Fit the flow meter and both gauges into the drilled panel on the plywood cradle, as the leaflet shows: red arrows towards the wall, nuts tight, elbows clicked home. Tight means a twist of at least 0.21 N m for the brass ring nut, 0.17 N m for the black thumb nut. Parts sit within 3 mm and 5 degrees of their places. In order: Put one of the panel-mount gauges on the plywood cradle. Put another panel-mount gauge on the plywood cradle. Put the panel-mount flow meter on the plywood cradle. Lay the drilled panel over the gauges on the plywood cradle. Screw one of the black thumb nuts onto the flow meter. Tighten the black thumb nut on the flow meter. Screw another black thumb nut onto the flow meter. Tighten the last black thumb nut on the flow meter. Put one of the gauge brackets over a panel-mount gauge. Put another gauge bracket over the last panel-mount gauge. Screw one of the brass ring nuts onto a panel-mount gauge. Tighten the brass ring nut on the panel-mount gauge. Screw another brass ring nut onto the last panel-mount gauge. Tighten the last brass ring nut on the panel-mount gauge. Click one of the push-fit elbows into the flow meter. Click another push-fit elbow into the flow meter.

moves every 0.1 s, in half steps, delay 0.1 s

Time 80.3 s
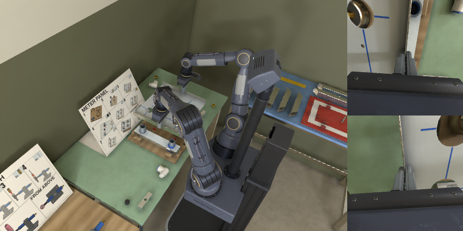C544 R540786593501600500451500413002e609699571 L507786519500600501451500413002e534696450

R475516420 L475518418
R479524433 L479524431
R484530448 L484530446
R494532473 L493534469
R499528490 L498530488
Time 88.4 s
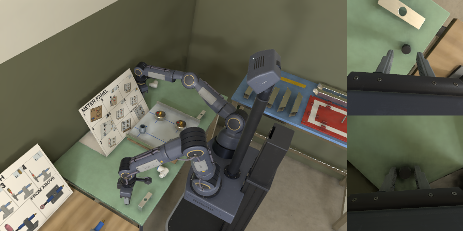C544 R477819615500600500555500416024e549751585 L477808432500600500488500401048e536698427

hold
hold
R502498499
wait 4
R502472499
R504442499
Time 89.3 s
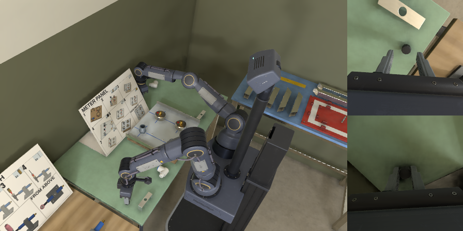C544 R477819615501600500555500416023e549751585 L477808432500600500488500401048e536698427

R515414493
R525402486500496500500
R538402474500482500500
R545416463500464500500e554424506
R547434456500438500500
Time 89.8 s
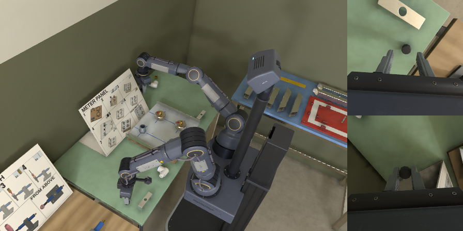C544 R481798612500600500559500420023e555738584 L477808432500600500488500401048e536698427

R545452455498416499500
R540464454498406499500
R536472453500404500500
R531478453500404500500
R528482454500406500500
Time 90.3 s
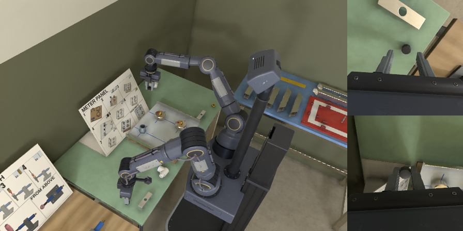C544 R493785599500600500599500490023e571722586 L477808432500600500488500401048e536698427

R523486453500406500500
R521490452499404498500
R520492450499402498500e517498509
R520494450498404501500
R518496450498406501500
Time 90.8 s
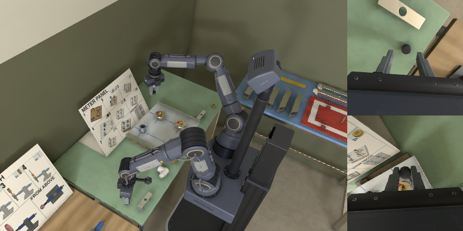C544 R498783587500600501577499564023e576719587 L477808432500600500488500401048e536698427

R516498449500406500500
R513500441500402500500
R513502441499410498500e499510509
R511504453498430499500e491532526
R507504469498456501500e484556543
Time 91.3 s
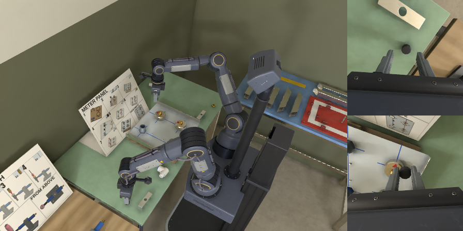C544 R502783571500600501494499600023e578721590 L477808431500600500488500401048e536698427

R505502475500468500500e475576549
R505502475500470500500e464594547
R503502476500470500500e450616541
R504502474500470500500e430644526
R504506459500472500500e430626503
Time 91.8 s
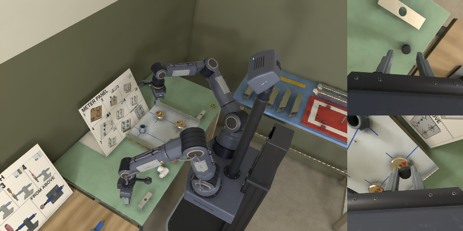C544 R502783564500600500464500593023e567748601 L477808432500600500488500401048e536698427

R503514428500474500500e450550480
R500518399502478499500e467480466
R497524388e472448456
R492532394e466458452
R488538405
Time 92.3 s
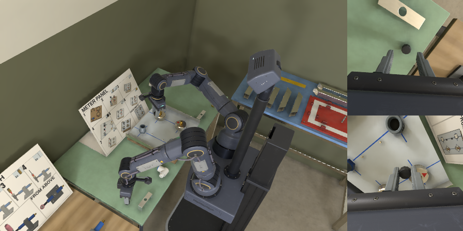C544 R502789543500600501448499585023e557748592 L477808431500600500488500401048e536698427

R489540422
R493540450498500501500
R497528478
R501512496
hold
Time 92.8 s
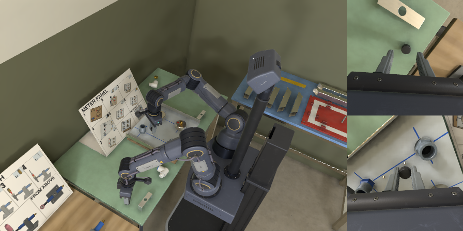C544 R499798528500600500448500585023e550750586 L476808431500600500488500401048e536698427

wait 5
R502498501
hold
hold
R502512501
R502526501
R502526499
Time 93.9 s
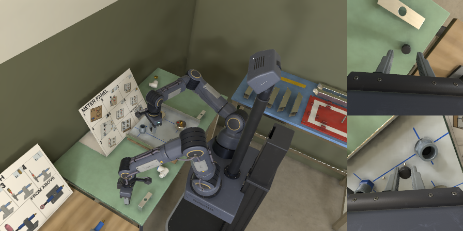C544 R499800529500600500448500586023e550752587 L477808431500600500488500401048e536698427

R502516499
R502510501
R502510501
Re496512499
hold
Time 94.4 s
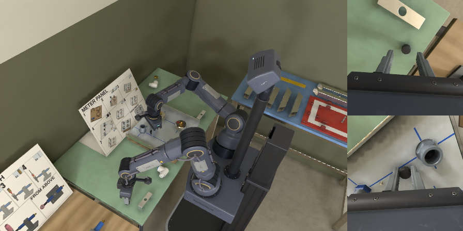C544 R499804528500600500448500586023e550753587 L477808431500600500488500401048e536698427

hold
hold
R502502501500546500500
R502502501500594500500e504486499
R502502501500616500500
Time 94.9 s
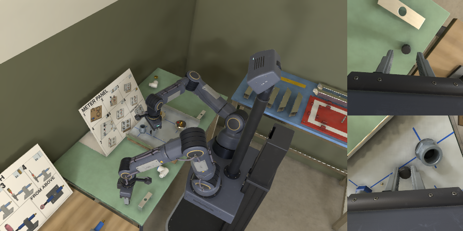C544 R499804529500600500467500595023e550752587 L477808431500600500488500401048e536698427

R502502501500616500500e506484500
R504502501500616500500
R504502501500614500500e506482498
R504502501500618500500
R504502501500616500500e507480496
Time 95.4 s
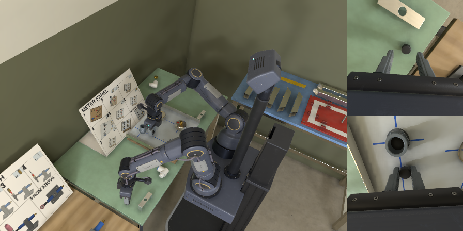C544 R499804529500600500566500575023e552746586 L476808431500600500488500401048e536698427

R504502501500616500500
R504502501500614500500e507480496
R504502501500616500500
R504502501500616500500e506476492
R504502501500614500500
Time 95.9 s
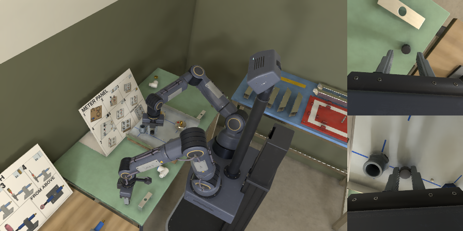C544 R499804529500600500599500490023e554741585 L477808431500600500488500401048e536698427

R504502501500614500500e505476490
R504502501500614500500
R504502501500616500500e506476486
R504502501502616499500
R504502499500614500500e505476484
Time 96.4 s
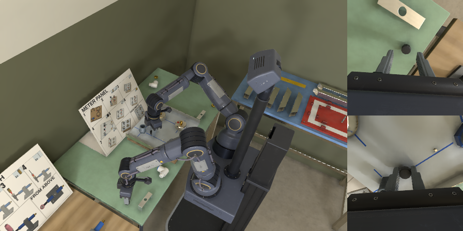C544 R499804529500600500530500405023e556733581 L477808431500600500488500401048e536698427

R504502499500614500500
R504502501500618500500
R504502501500614500500e505476482
R504502501500616500500
R502502501499614498500
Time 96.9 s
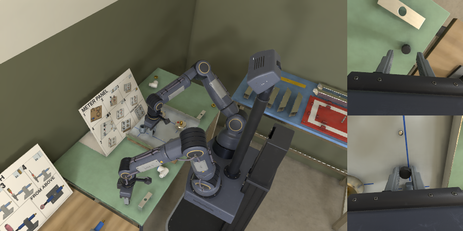C544 R499804528499600500440500420023e558727578 L477808431500600500488500401048e536698427

R502502501499614498500e504480478
R502502501500614500500
R502502501500614500500e506478477
R502502501502614499500
R502500501502610499500e505480475
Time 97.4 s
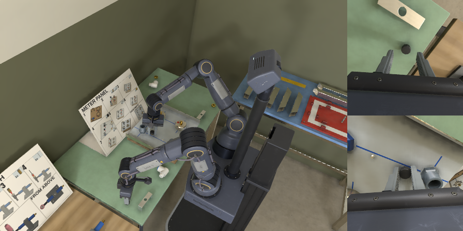C544 R499804528500600500403500523023e560719570 L477808431500600500488500401048e536698427

R504500501500586500500
R504500501500564500500
R504500501500548500500e507478469
R504502501500546500500e511464440
R504502501501548498500e515454407
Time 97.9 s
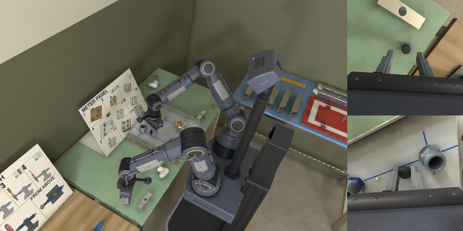C544 R499804528500600500438500578023e563712562 L477808432500600500488500401048e536698427

R506502500501548498500e516456388
R504502501500550500500e515466380
R504502501500550500500e511478379
R504502501502550499500e507492379
R504500501502536499500e503502407
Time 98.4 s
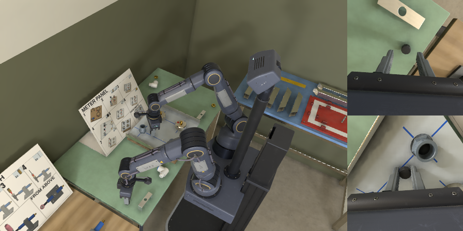C544 R499804528500600500479500598023e566705532 L477808431500600500488500401048e536698427

R504500501500516500500
hold
hold
R504500501502498499514
R504500501502498499510
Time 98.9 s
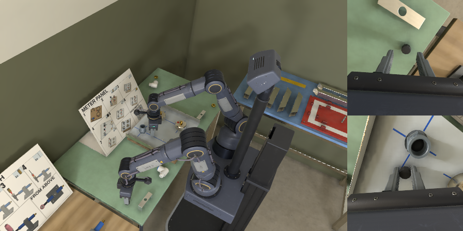C544 R499804529500600500491500600023e567705527 L477808431500600500488500401048e536698427

hold
R502500501500500500500
hold
R502498499500470500500e500502492
R502498499500424500500
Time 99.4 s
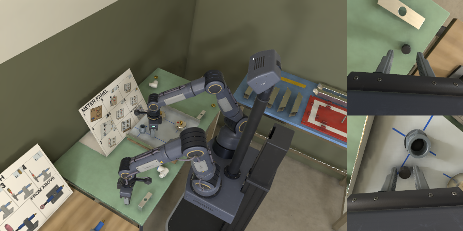C544 R499804529500600500483500599033e567705526 L477808431500600500488500401048e536698427

R504498499500392500500
R502498501498382501500
R502498501498382501500
R502500501500384500500
R502500501500384500500
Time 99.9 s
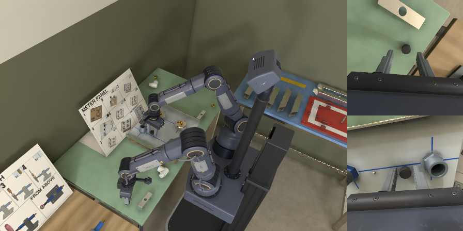C544 R499804529500600500406500535033e566705536 L477808432500600500488500401048e536698427

R504498499500384500500
R502498501500384500500
R502498501500382500500
R502498501498382501500
R504498499498382501500
